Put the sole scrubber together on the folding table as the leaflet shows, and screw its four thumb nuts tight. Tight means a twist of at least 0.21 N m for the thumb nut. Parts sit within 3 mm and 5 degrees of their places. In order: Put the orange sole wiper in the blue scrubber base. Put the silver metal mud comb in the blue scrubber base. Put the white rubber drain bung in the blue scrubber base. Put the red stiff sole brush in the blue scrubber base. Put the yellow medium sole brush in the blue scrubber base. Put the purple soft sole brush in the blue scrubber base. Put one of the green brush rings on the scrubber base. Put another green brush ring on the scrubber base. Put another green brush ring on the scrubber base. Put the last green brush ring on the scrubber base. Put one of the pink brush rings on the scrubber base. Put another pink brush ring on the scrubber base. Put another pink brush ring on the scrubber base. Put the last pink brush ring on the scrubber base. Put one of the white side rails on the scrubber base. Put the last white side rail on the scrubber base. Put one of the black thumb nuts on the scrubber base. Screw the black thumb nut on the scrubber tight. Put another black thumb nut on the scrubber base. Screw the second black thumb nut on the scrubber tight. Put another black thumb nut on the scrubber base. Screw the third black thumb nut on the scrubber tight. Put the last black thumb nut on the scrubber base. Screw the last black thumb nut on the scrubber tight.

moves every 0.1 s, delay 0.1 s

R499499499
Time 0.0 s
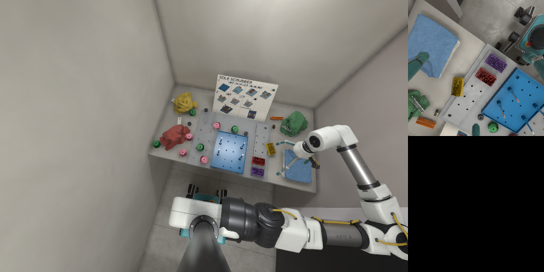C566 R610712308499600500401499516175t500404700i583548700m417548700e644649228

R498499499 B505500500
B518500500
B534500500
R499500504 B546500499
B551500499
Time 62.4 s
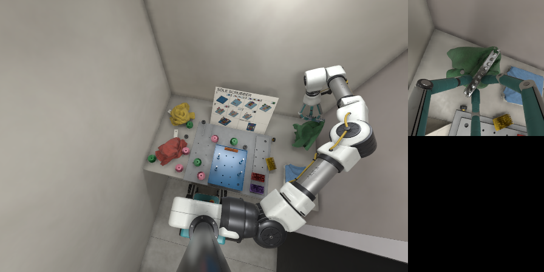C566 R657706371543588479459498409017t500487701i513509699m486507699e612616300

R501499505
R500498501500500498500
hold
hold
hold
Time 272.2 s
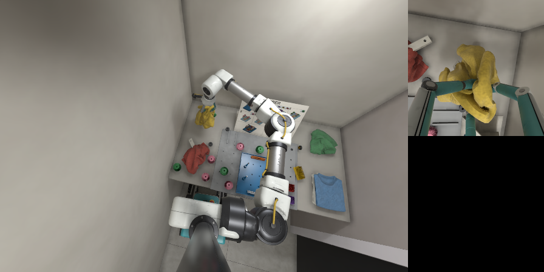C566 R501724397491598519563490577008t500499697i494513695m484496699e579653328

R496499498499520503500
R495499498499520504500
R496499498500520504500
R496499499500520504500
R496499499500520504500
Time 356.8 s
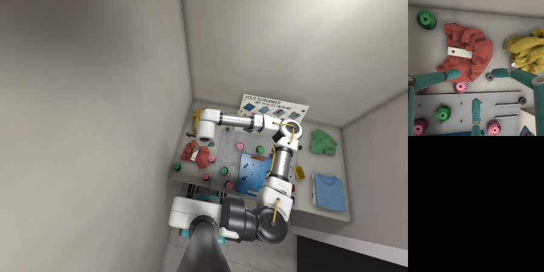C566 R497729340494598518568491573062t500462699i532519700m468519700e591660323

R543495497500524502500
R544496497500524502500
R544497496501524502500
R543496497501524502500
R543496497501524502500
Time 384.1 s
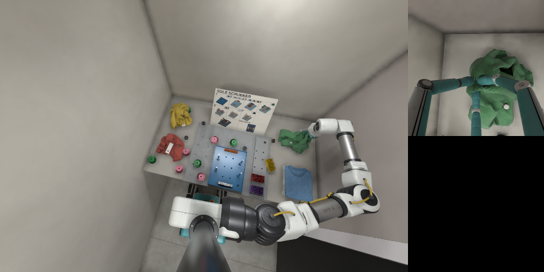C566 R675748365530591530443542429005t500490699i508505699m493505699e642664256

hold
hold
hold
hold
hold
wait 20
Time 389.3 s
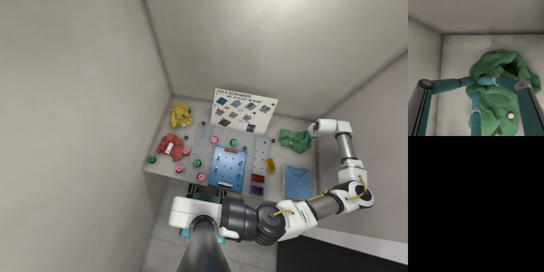C566 R680755368529591529443541429005t500490699i508505699m493505699e640667261

R509514506
R508515506
R508514506500500499500
R509514506
R509514506
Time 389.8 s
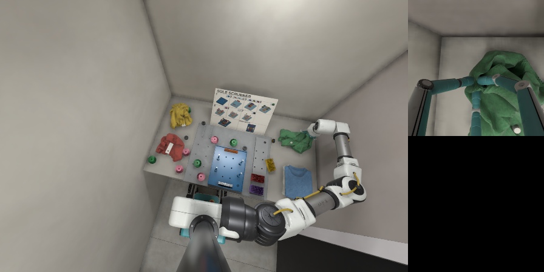C566 R684761371530591529443541429005t500490699i508505699m493505699e638671266

R509513505
R507511504
R506509503
R504507502
R502505502
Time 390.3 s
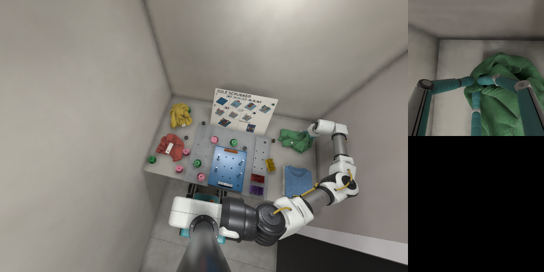C566 R687767373530591529443541429005t500490699i508505699m493505699e636674270

R502503501
hold
hold
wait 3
Rt500498500i502501500m498501500
Rt500487501i511506501m488506501
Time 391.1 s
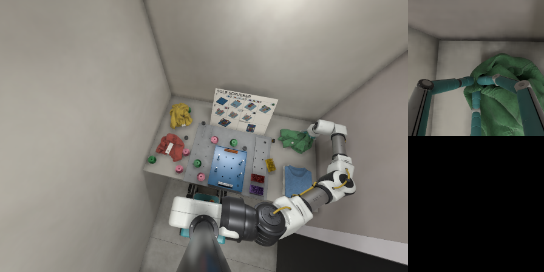C566 R688768373530591529443542429006t500490699i508505699m493505699e635674271

Rt500475501i522512501m478512501
Rt500475500i523513500m477513500
hold
hold
hold
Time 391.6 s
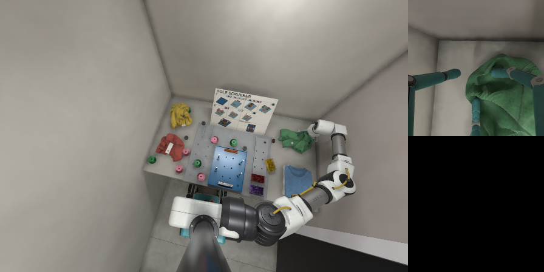C566 R688768373530591529443542429062t500462699i533519700m468519699e635674271

hold
hold
hold
hold
hold
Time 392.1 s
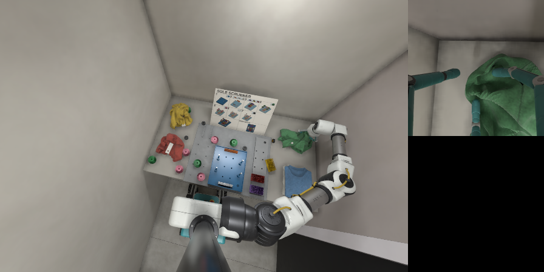C566 R688768373530591529443542429064t500462699i534519700m467519699e635674271

hold
hold
hold
hold
hold
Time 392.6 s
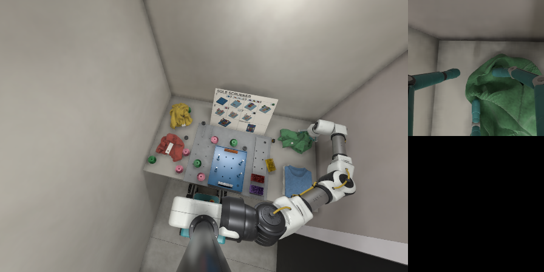C566 R688768373530591529443542429064t500462699i534519700m467519699e635674271

hold
hold
hold
hold
hold
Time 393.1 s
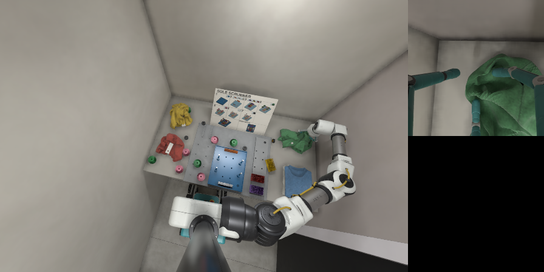C566 R688768373530591529443542429064t500462699i534519700m467519699e635674271

hold
hold
hold
hold
R498497499
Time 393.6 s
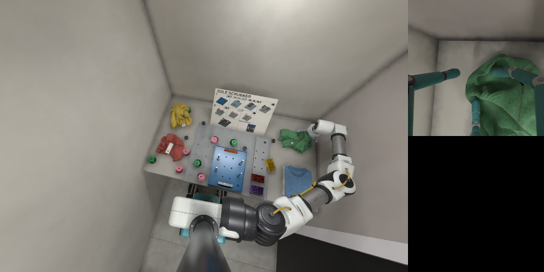C566 R688768373530591529443542429064t500462699i534519700m467519699e635674271

R497493497
R495487495
R493480493
R491475491e507487489
R487471489498498501500
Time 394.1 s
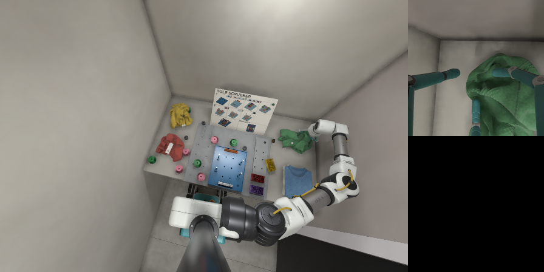C566 R687763372530591530443542429064t500462699i534519700m467519699e637672268

R482471487497495502500
R479477487494490503500
R477487486492486504500
R476493488490484505500
R477497489490483505500
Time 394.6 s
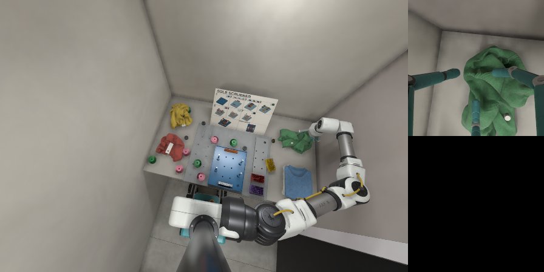C566 R680756368524593527450535421064t500462699i534519700m467519699e639668264

R476498490490482505500
R476499490489482505500
R476500490489482505500
R476500490489483505500
R475500489490483505500
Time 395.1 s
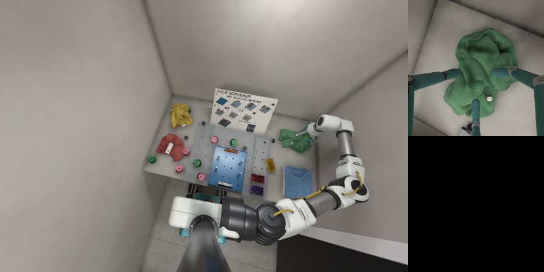C566 R670757364512598517470520407064t500462699i534519700m467519699e639667265

R475500489490483505500
R478500490490483504500
R480501491491485504500
R483500492492487503500
R485500493494490503500
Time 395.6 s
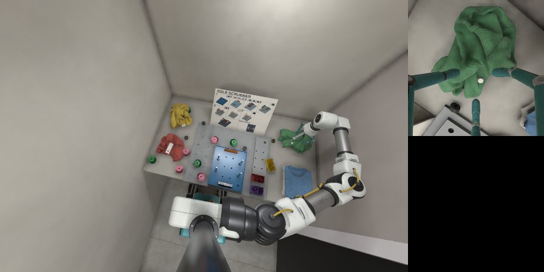C566 R660758359503600504493504400064t500462699i534519700m467519699e637668269

R488499493495492502500
R491499495496494502500
hold
R496498498
hold
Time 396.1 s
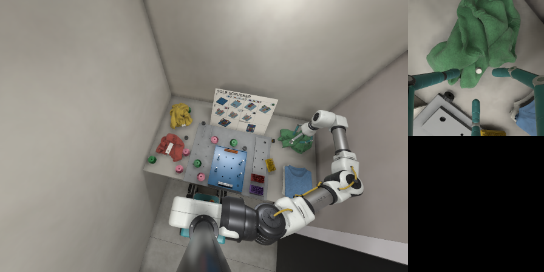C566 R657758357500600499501499400064t500462699i534519700m467519699e637668270

hold
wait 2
R499502499t500505500i495497500m505497500e500507501
R500505499t500511500i490495500m510495500
R501509498t500512500i489494500m510494500
R502510498t500512500i489494500m510494500
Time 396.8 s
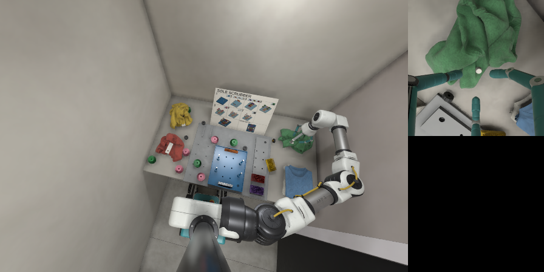C566 R657758356500600499501499400045t500472699i525515700m475515699e637668270

R502512498t500511500i490494500m510494500
R502515498t500505499i493496498m507496498
R501515498t500501500i499499500m501500500
R501514497t500501500i499499500m501500500
R501511498t500509498i490494497m510494497
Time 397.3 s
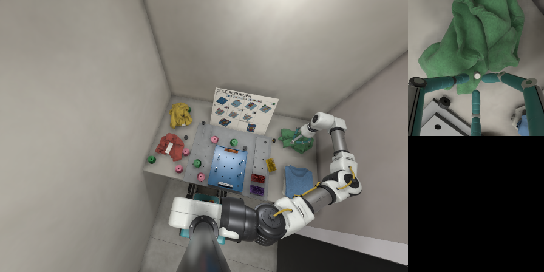C566 R658764356500600499501499400027t500480699i517510699m483510699e636670271

R501509498t500501500i499499500m500499500
R500507499t500503499i496498499m503498499
R500505499t500496501i505503502m495503502
Rt500499501
hold
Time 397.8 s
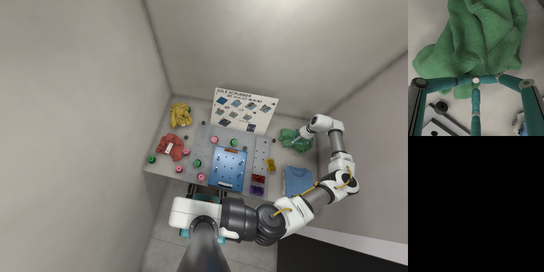C566 R659767356500600499501499400019t500483698i513508699m486508698e636671271

hold
hold
hold
hold
hold
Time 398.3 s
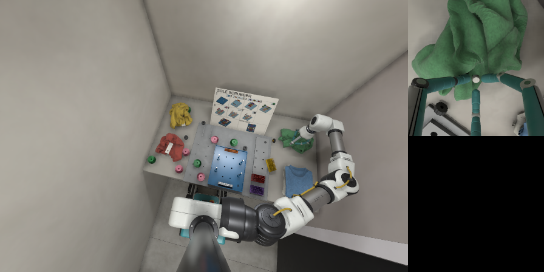C566 R659767356500600499501499400022t500483699i515509699m485509699e636671271

hold
hold
hold
hold
hold
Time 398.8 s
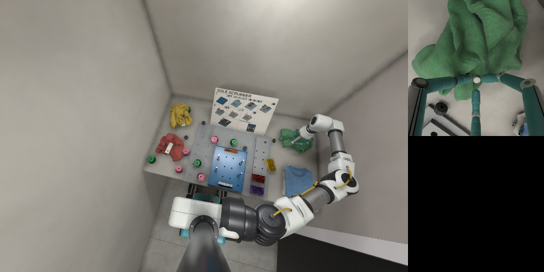C566 R659767356500600499501499400022t500483699i515509699m485509699e636671271

hold
hold
hold
hold
hold
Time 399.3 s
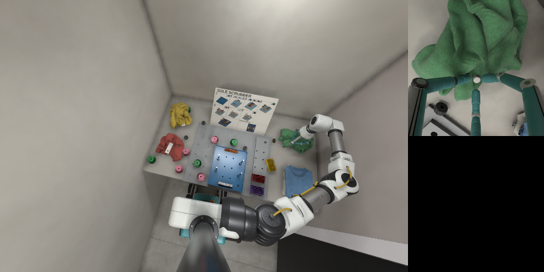C566 R659767356500600499501499400022t500483699i515509699m485509699e636671271

hold
hold
hold
hold
hold
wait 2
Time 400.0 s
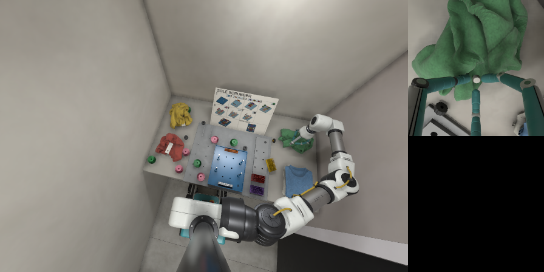C566 R659767356500600499501499400022t500483699i515509699m485509699e636671271

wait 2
R499500499
R499503499
R499505498
R498505498
R498505498
